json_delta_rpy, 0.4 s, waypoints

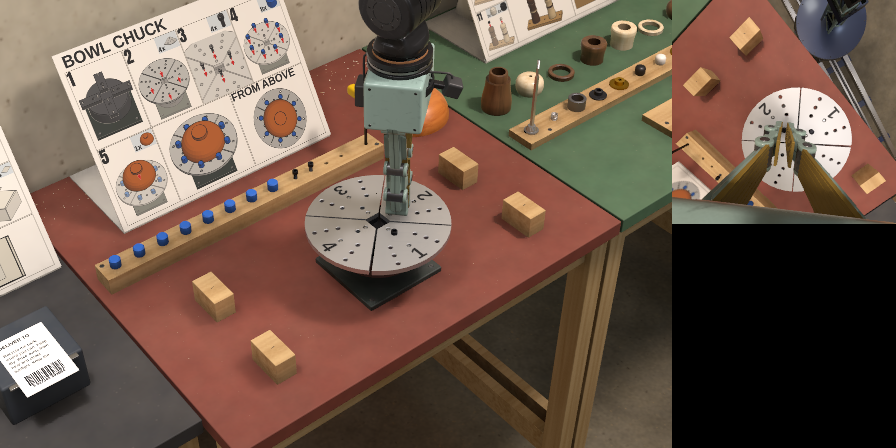R 582 308 119, 0 0 -100, -77 64 0, 8. Camera -531 977 1192, 67 -34 -65, -47 -88 -3

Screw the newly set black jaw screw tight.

{"arm": {"position": {"x": -0.9, "y": -0.5, "z": 0.0}, "rotation": {"roll": -0.1, "pitch": 0.1, "yaw": -37.8}, "grip": 0.00}}
